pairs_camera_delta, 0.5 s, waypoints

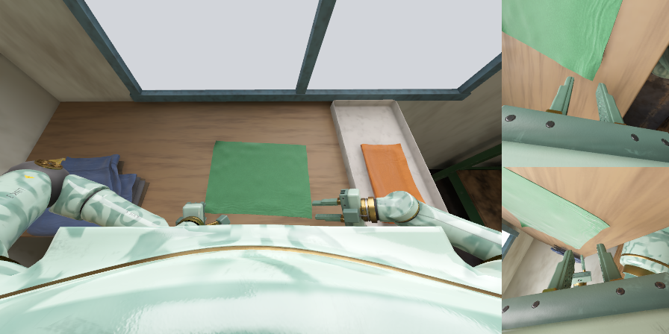R 211 135 583, -82 14 56, 26 95 15, 35. L -156 146 596, -5 -8 100, 1 100 8, 35. Base. Head 0 64. Camera 1426, 0 -44 -90

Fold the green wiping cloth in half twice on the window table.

R: position x=+15 y=-16 z=-26 rotation rx=-7.6 ry=+13.8 rz=+6.9 grip=+8 | L: position x=-3 y=-18 z=-24 rotation rx=-10.7 ry=+1.6 rz=+0.1 grip=+8 | base forward=+0 left=+1 turn_left=+0.0
